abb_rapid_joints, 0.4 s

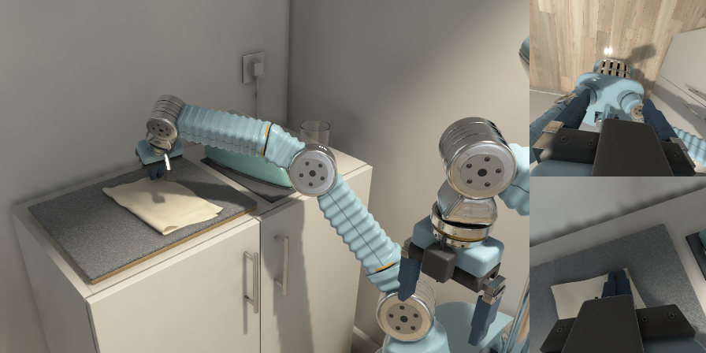R joints 60 17 15 48 -44 77 47, 297 -789 843, -10 -55 -83, -99 15 2, 6. L joints -63 19 -9 64 -10 113 51, 312 -20 956, 0 0 -100, 0 -100 0, 94. Torso joints 245. Camera 816 200 1428, -58 -66 -48, -75 66 0
T_ROB_R: MoveAbsJ [60.2,17.2,15.3,48.5,-43.7,76.7,47.3], vmax, fine, tool0;
T_ROB_R: g_MoveTo 5.8;
T_ROB_L: MoveAbsJ [-62.5,18.7,-9.1,64.2,-9.6,113.3,50.9], vmax, fine, tool0;
T_ROB_L: g_MoveTo 94.0;
Set_torso [245.3];

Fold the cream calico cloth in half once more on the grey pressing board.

T_ROB_R: MoveAbsJ [60.3,15.5,18.0,44.7,-40.8,81.3,27.8], vmax, fine, tool0;
T_ROB_R: g_MoveTo 34.0;
T_ROB_L: MoveAbsJ [-62.5,18.6,-9.1,64.3,-9.6,113.3,50.9], vmax, fine, tool0;
